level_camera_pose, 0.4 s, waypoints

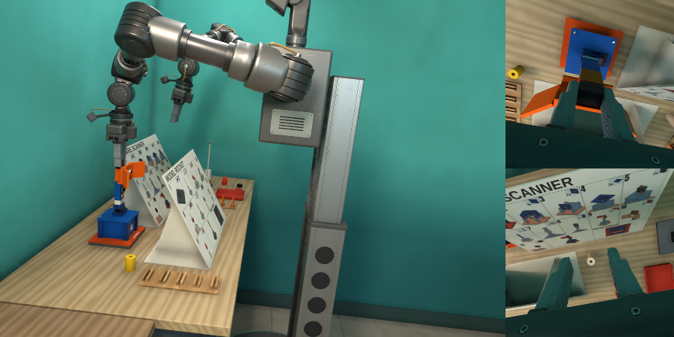R -292 185 1523, -21 98 0, 3 0 100, 42. L -384 291 1163, 0 100 0, 4 0 100, 27. Base. Camera 546, 2 23 97, 99 -10 0
R427546631479598500503500600042 L404573541500600500504500600027 B500500500

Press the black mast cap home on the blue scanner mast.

L404573541500600500504500600045
